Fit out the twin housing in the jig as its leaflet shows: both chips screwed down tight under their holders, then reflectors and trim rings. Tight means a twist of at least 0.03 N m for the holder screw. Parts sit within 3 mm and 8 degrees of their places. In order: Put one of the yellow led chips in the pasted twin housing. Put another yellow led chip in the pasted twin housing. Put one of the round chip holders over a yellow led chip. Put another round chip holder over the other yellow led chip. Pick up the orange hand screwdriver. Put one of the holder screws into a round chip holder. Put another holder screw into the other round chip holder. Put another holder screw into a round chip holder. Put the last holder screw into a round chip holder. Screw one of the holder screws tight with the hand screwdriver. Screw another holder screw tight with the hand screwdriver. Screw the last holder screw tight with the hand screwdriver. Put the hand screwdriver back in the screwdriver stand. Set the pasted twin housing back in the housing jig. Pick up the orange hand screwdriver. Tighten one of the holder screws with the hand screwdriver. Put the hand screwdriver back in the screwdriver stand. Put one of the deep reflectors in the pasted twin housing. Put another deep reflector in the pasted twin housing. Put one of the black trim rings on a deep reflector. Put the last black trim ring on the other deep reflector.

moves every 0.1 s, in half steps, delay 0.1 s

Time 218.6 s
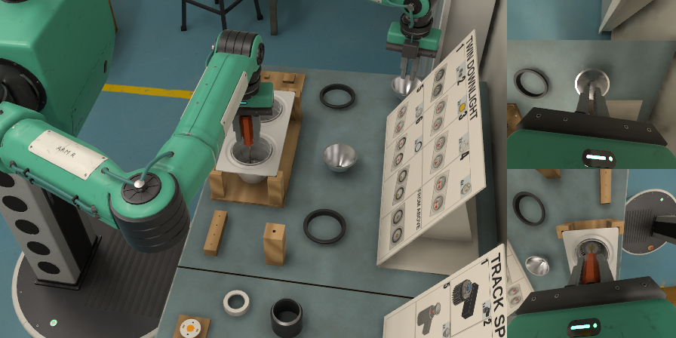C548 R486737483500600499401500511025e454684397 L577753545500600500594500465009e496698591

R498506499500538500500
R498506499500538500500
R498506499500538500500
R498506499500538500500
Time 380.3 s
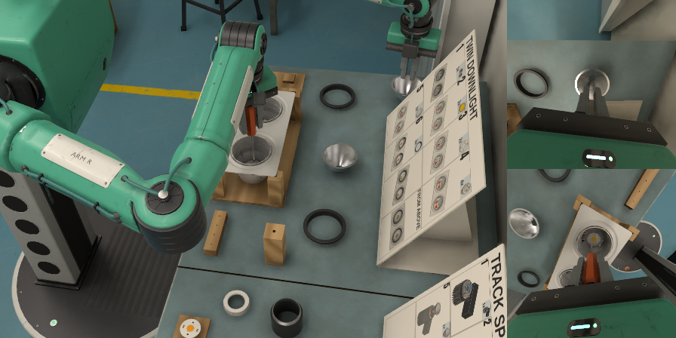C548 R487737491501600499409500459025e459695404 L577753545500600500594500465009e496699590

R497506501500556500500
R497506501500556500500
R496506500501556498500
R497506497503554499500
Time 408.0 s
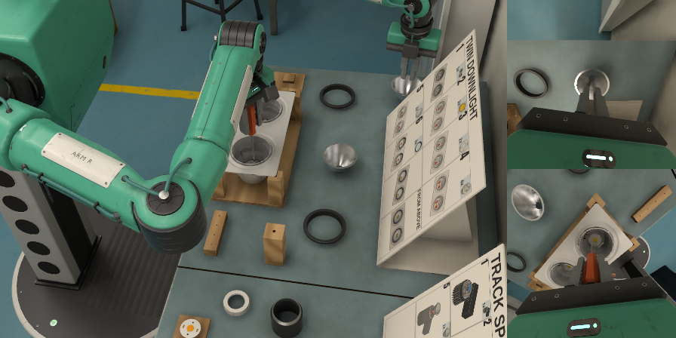C548 R487737491501600499427501432025e458695404 L577753545500600500594500465009e496698590

R496502500
R497502501
R497504501
R498504499
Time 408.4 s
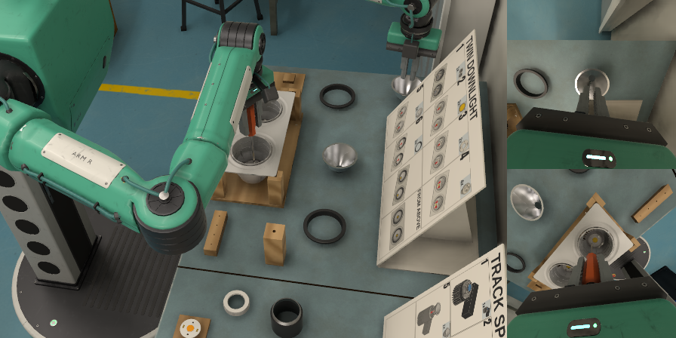C548 R487737491502600499427501432025e458696404 L577753545500600500594500465009e496698590

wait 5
R498506499
R498506499500506500500
R497506501500526500500
R497506501500546500500
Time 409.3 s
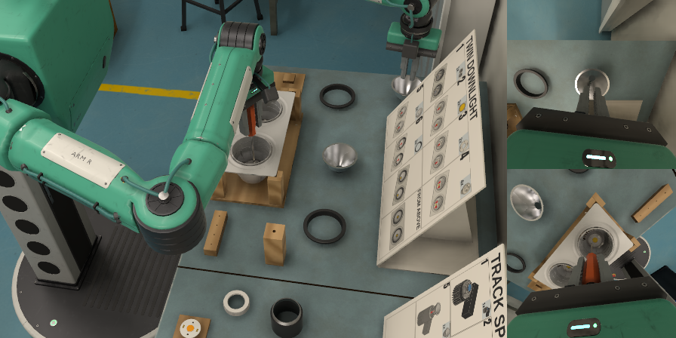C548 R487737491502600499426501433025e458696404 L577753545500600500594500465009e496698590

R497506501500554500500
R498506499502554501500
R498506499502554501500
R498506499502556501500
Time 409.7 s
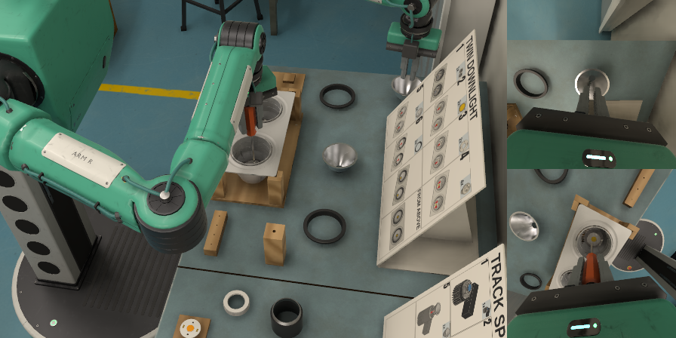C548 R487737491501600499407501463025e459696404 L577753545500600500594500465009e496698590

R497506501500556500500
R497506501500556500500
R497506501500556500500
R499506497502554501500
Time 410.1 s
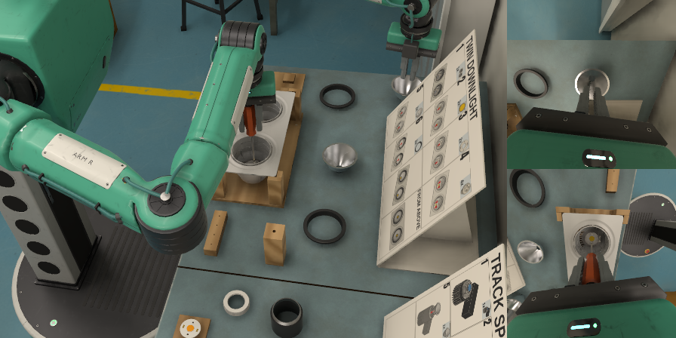C548 R487737491501600498400501502025e459697404 L577753545500600500594500465009e496698590

R499506497502556501500
R497506501500556500500
R498506499500556500500
R498506499500556500500
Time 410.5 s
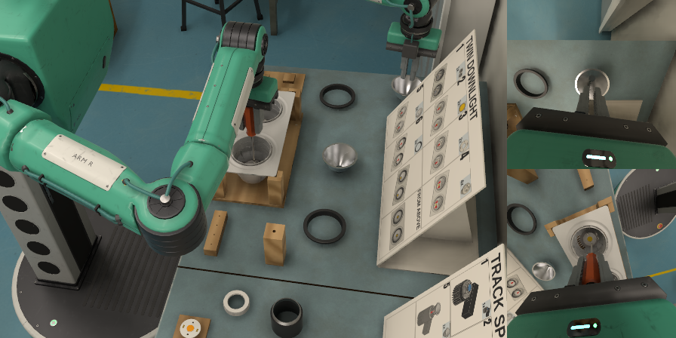C548 R487737491500600499409500541025e459698404 L577753545500600500594500465009e496698590

R497506501500556500500
R498506499500554500500
R497506501500554500500
R497506501500556500500
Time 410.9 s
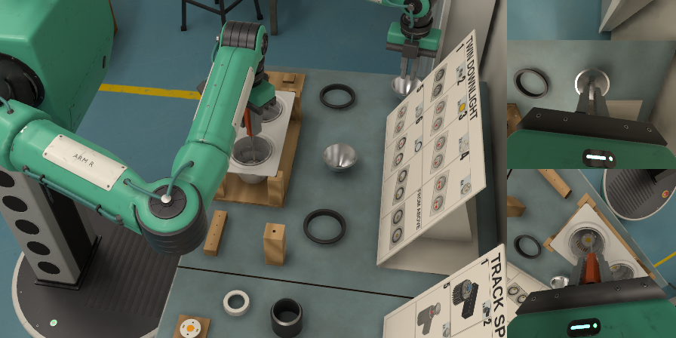C548 R487737491499600499432500573025e459698404 L577753545500600500594500465009e496698590

R498506499500556500500
R499506497502556501500
R499506497502556501500
R498506499500556500500
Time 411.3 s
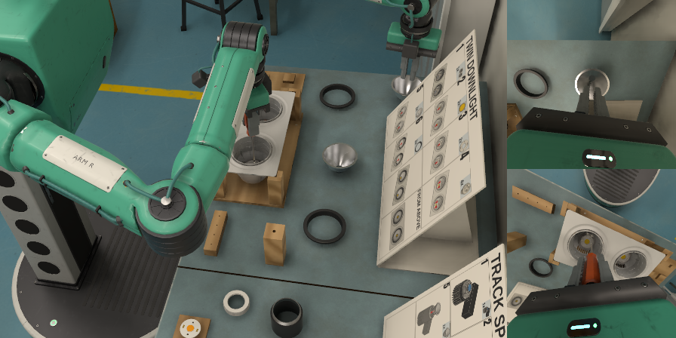C548 R487737491499600500466500594025e458699404 L577753545500600500594500465009e496698590

R497506501498556499500
R497506501498554499500
R498506499500554500500
R497506501500556500500
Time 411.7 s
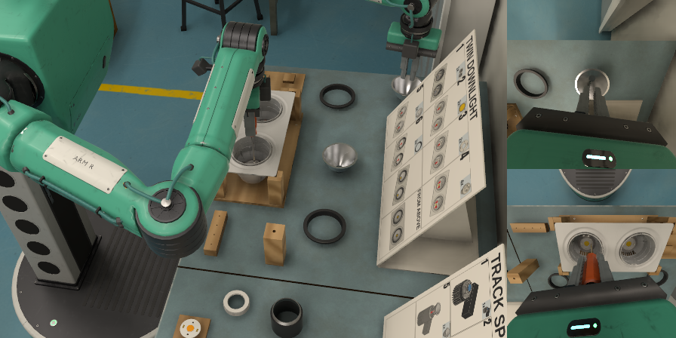C548 R487737491499600500505500600025e458700404 L577753545500600500594500465009e496698590

R498506499500556500500
R498506499500552500500
R498506499500538500500
R498506499500526500500
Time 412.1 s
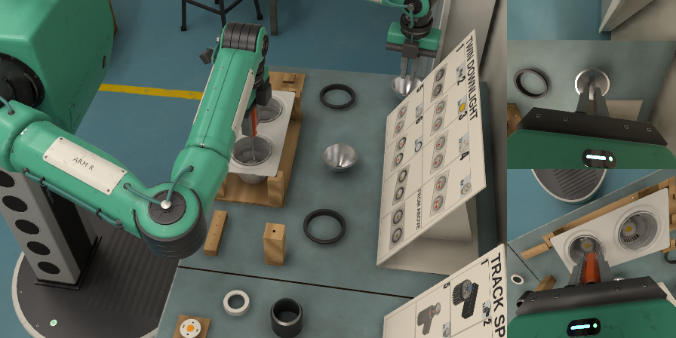C548 R487737491499600501543500590025e458701404 L577753545500600500594500465009e496698590

R498506499500520500500
R498506499500518500500
R498506499500518500500
R498508499500520500500
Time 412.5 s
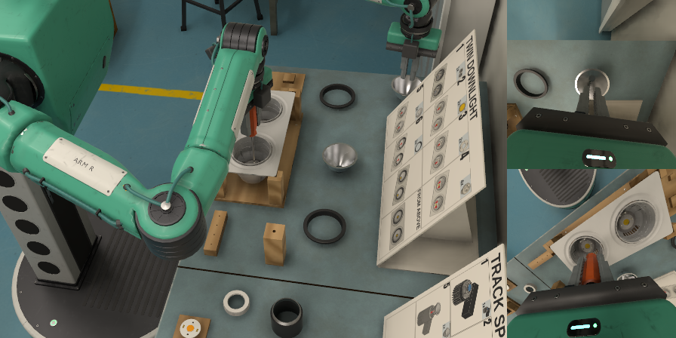C548 R487737491499600501557500582025e458701404 L577753545500600500594500465009e496698590

R498506499500520500500
R498506499500518500500
R498506499500518500500
R498508499500518500500
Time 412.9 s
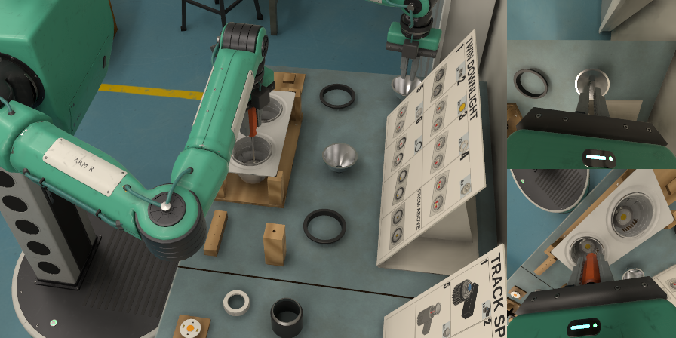C548 R487737491499600501567499574025e458701404 L577753545500600500594500465009e496698590

R498508499500520500500
R496504499500516500500
R496498499
R496496499
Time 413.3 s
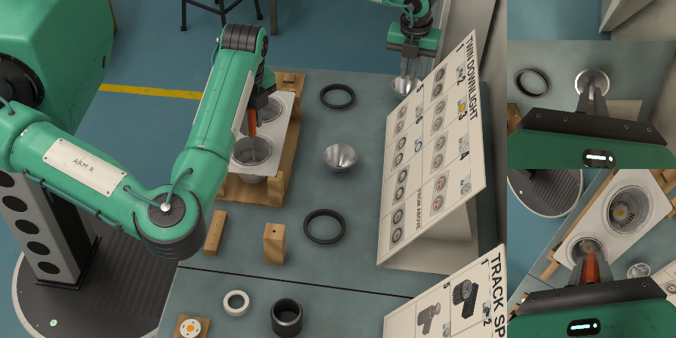C548 R487737491500600502576499565025e458701404 L577753545500600500594500465009e496698590

R496496499500498500500
hold
R497498501500496500500
hold
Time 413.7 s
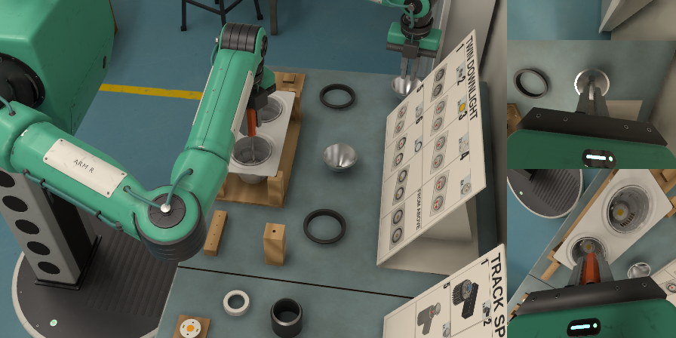C548 R486737491500600502576499565025e458701404 L577753545500600500594500465009e496698590

R498498499500496500500
R498498499
R498498499500498500500
R497498501500498500500
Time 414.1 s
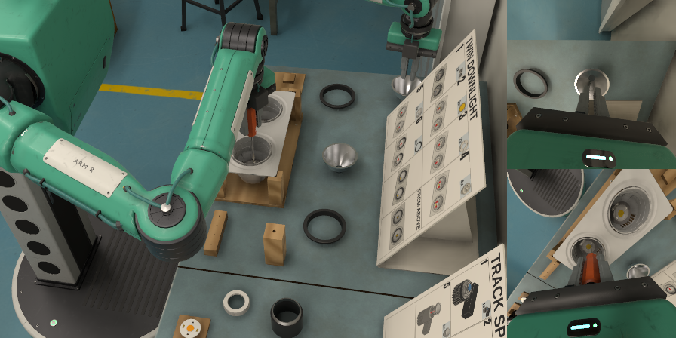C548 R486737491499600502574499567025e458701404 L578753545500600500594500465009e496698590

R497498501500496500500
hold
R498496499
R498494499
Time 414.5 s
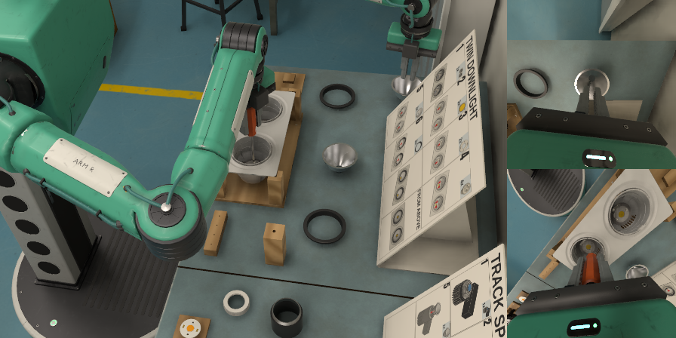C548 R486737491499600502573499568025e458701404 L577753545500600500594500465009e496698590

R498494499
R498494499
hold
hold
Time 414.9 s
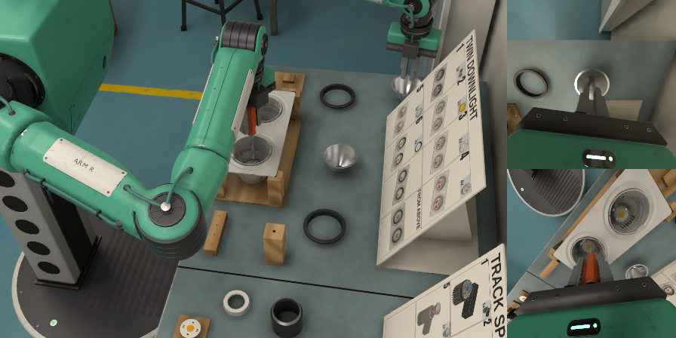C548 R486736491499600502573499568025e458701404 L577753545500600500594500465009e496698590

hold
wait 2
Re501490498
hold
R497498501498474499500e501474496
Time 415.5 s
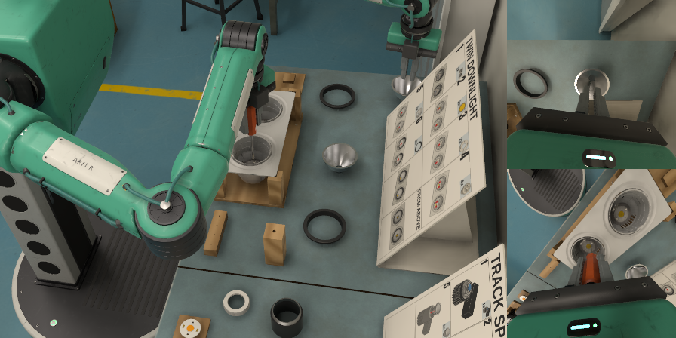C548 R486736491499600502573500568025e458700404 L577753545500600500594500465009e496698590

R498498499500440500500
R498496499500420500500
R496498500501414498500
R498498499501412498500
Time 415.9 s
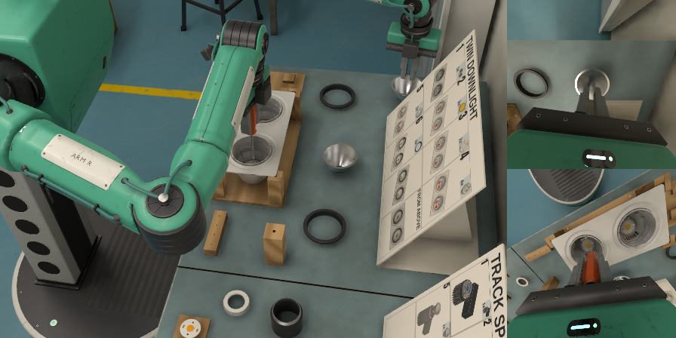C548 R486736491499600501537500593025e458696403 L577753545500600500594500465009e496698590

R498498499500412500500
R497498501498414499500
R496498500499414497500
R496498499501412498500
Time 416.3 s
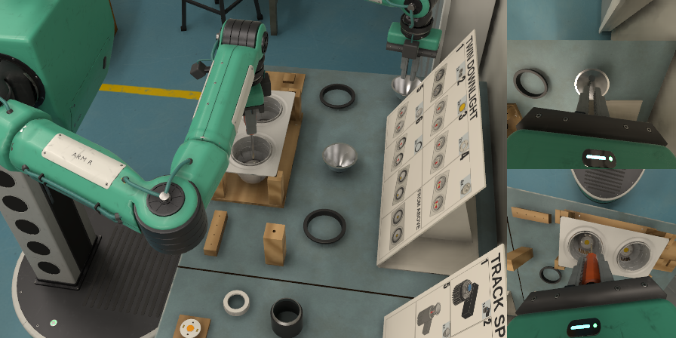C548 R486736491499600500473500596025e459696404 L577753545500600500594500465009e496698590

R499498497500414500500
R498498499500414500500
R498498499500412500500
R498498499500412500500
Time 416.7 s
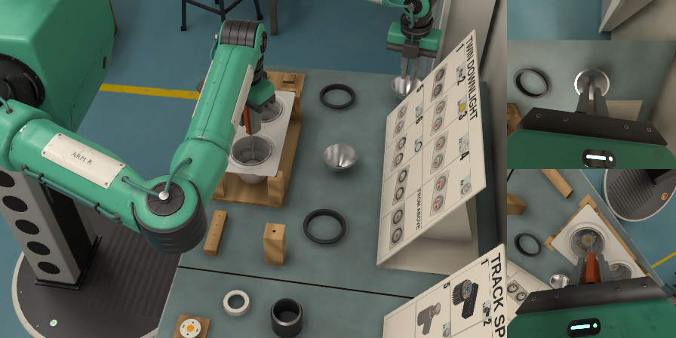C548 R486736491500600499421500562025e459695404 L577753545500600500594500465009e496698590

R497498501498412499500
R499498502498412499500
R500498500500412500500e500492500
R498498499500414500500
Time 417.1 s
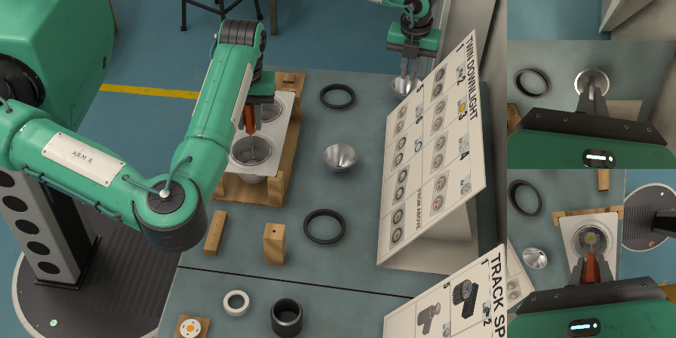C548 R487736491501600499400501502025e459695404 L577753545500600500594500465009e496698590

R496498499501414498500
R498500499500414500500
R498498499500412500500
R498498499500438500500
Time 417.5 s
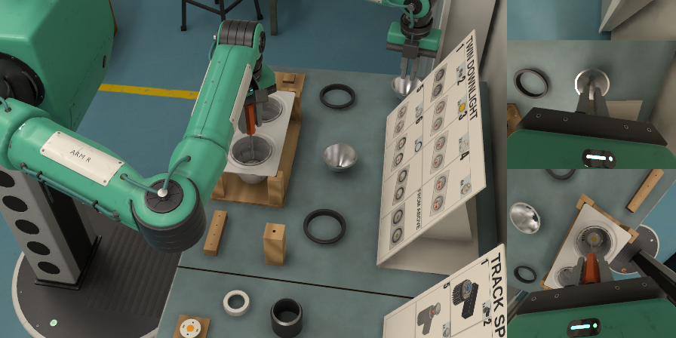C548 R487736491501600499418501442025e458694403 L577753545500600500594500465009e496698590

hold
hold
R498498499500500500500
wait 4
R499498502
hold
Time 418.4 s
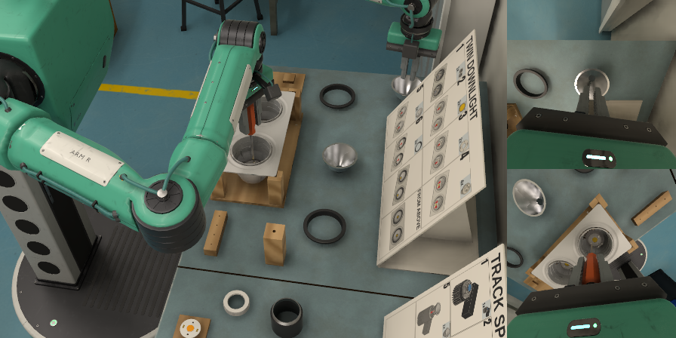C548 R487736491501600500432501427025e458694403 L577753545500600500594500465009e496698590

hold
R498498499
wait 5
R498500499
R498502499
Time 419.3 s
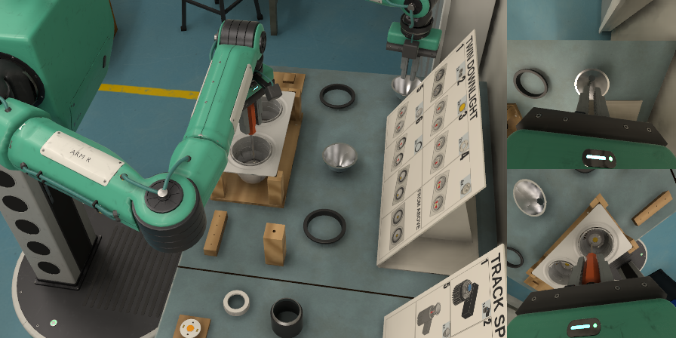C548 R487736491501600500432501427025e458694403 L577753545500600500594500465009e496698590

R498504499
R498504499
R497504501
R497502501
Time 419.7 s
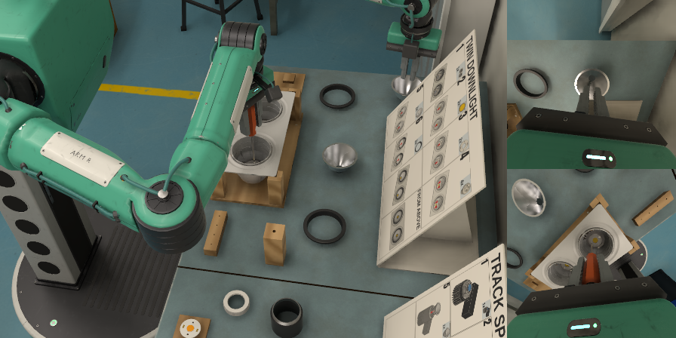C548 R487737491501600500432501427025e458694403 L577753545500600500594500465009e496698590

R498502499
R498504499
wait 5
R498506499
hold
R498506499500506500500
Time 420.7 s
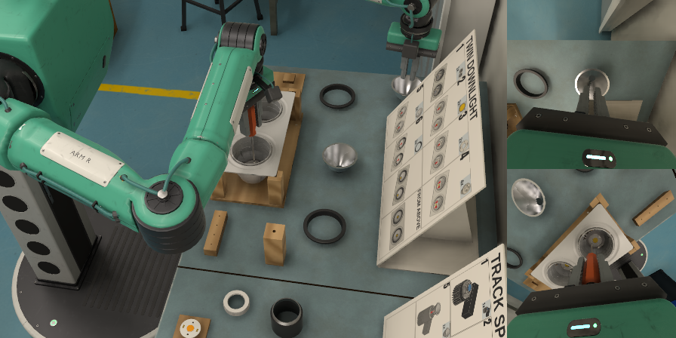C548 R487737491501600500432501427025e458695403 L577753545500600500594500465009e496698590

R498506499500526500500
R497506501500546500500
R497506501500554500500
R497508501500550500500
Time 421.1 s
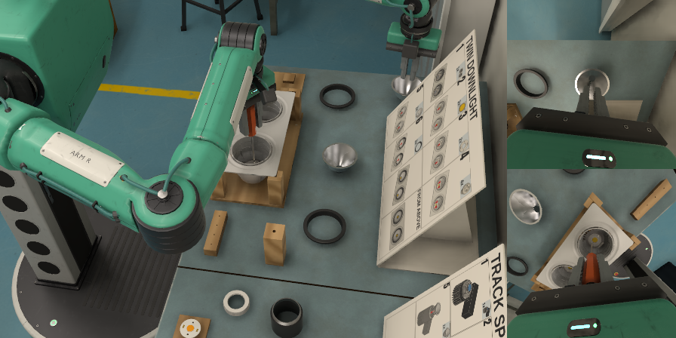C548 R487737491501600499420501440025e458695403 L577753545500600500594500465009e496698590

R498506499500538500500
R498506499500526500500
R498506499500520500500
R498508499500518500500
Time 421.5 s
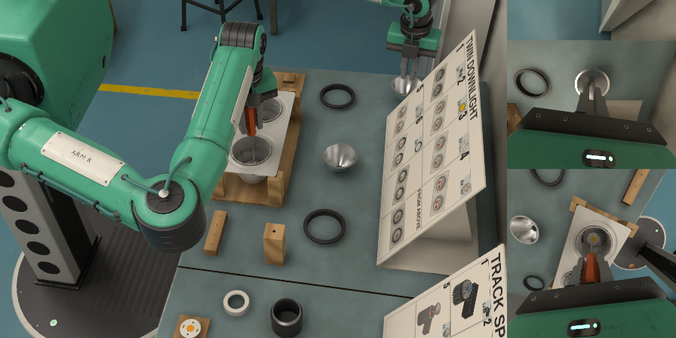C548 R487737491501600499407501464025e459695404 L577753545500600500594500465009e496698590

R498508499500518500500
R498506499500520500500
R498506499500520500500
R498506499500518500500
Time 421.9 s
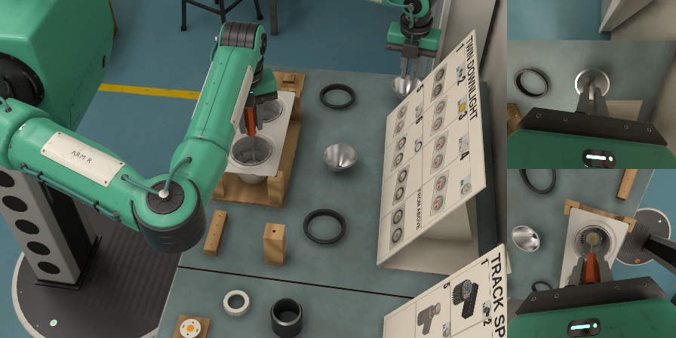C548 R487737491501600499403501477025e459695404 L577753545500600500594500465009e496698590

R498506499500518500500
R498508499500520500500
R498506499500520500500
R498506499500524500500
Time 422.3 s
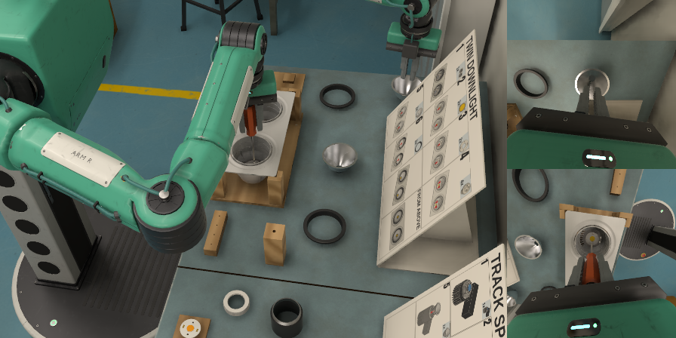C548 R487737491501600499400500490025e459695404 L577753545500600500594500465009e496698590

R498506499500536500500
R498508499500548500500
R498508499500554500500
R498506499500552500500
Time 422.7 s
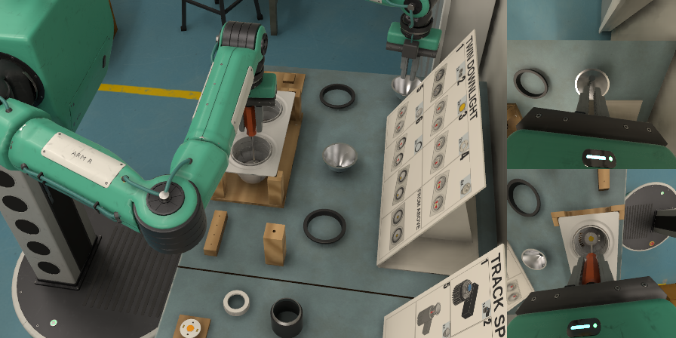C548 R487737491500600499401500515025e459696404 L577753545500600500594500465009e496698590

R498506499500538500500
R498508499500524500500
R498508499500520500500
R498506499500520500500
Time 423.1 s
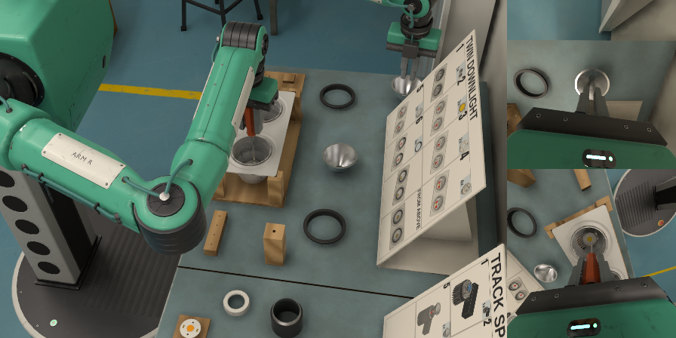C548 R487737491500600499409500542025e459696404 L577753545500600500594500465009e496698590

R498506499500520500500
R497506501498518499500
R497506501498518499500
R496508499501518498500
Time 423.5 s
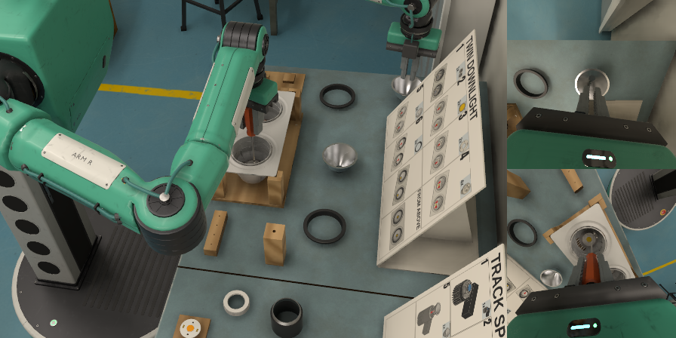C548 R487737491499600499416500554025e459697404 L577753545500600500594500465009e496698590

R496506499501518498500
R498506499500520500500
R500506500499520502500
R498508499500524500500
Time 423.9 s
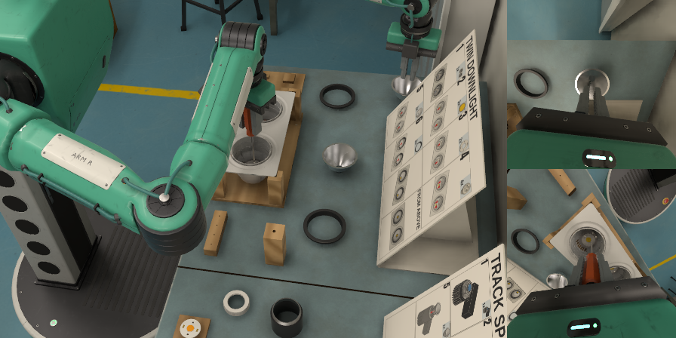C548 R487737491500600499424500565025e458697404 L577753545500600500594500465009e496698590

R498508499500536500500
R498506499500548500500
R498504499500554500500
R498506499500556500500
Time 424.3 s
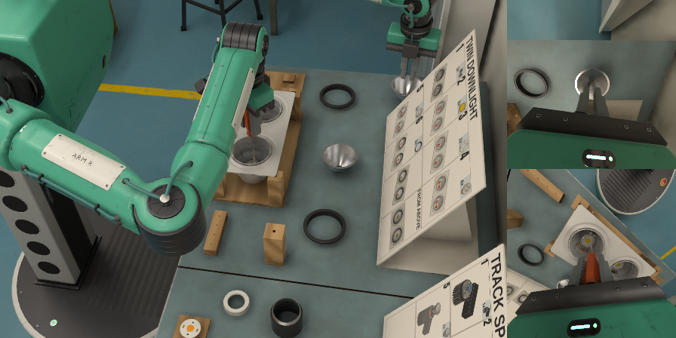C548 R487737491499600500442500582025e458697404 L577753545500600500594500465009e496698590

R498506499500556500500
R498506499500556500500
R498506499500556500500
R498506499500552500500
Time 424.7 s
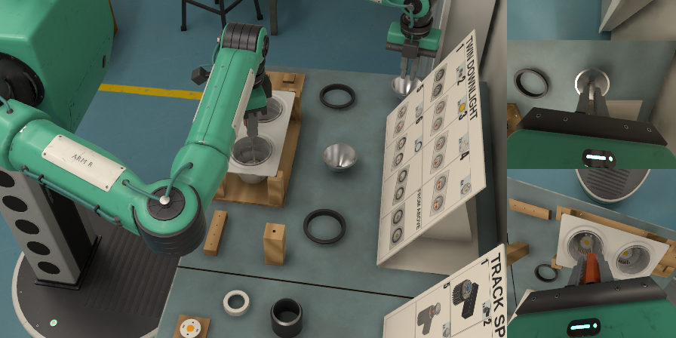C548 R487737491499600500479499598025e458698404 L577753545500600500594500465009e496698590

R497506501498538499500
R498498499500486500500
hold
hold
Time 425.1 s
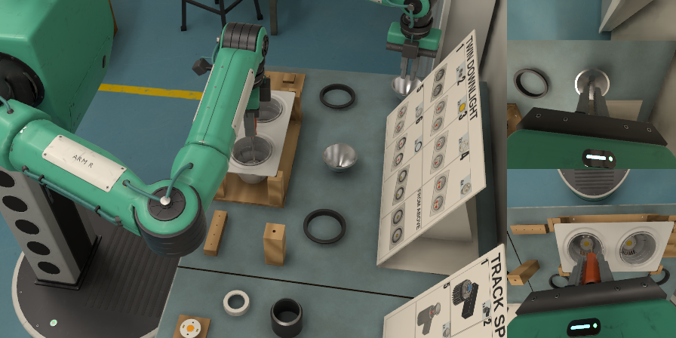C548 R487737491499600500497500600025e458698404 L577753545500600500594500465009e496698590

hold
hold
R498496499
R498492499
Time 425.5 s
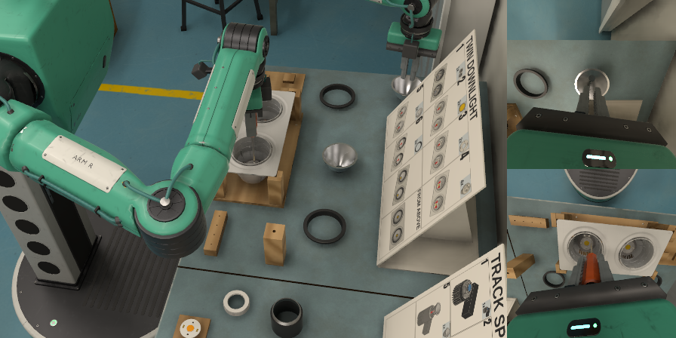C548 R487737491499600501491499600025e458698404 L577753545500600500594500465009e496698590

R498488499e502486501
R498482499e503472499
R498476499500494500500e501462498
R498468499500486500500
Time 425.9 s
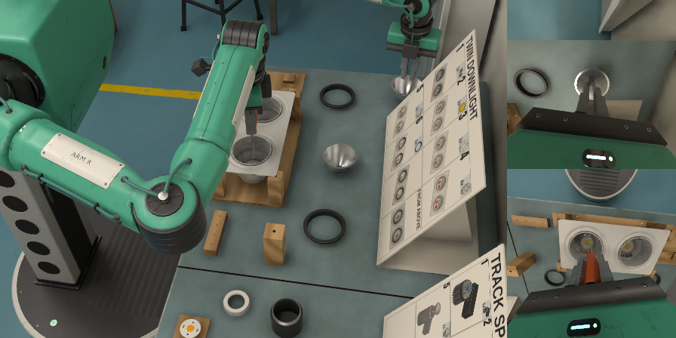C548 R487735491499600501491499600025e458695403 L577753545500600500594500465009e496698590

R496458500501482498500
R497454503500478500500
R501446509500474500500
R502444518500472500500e507434516
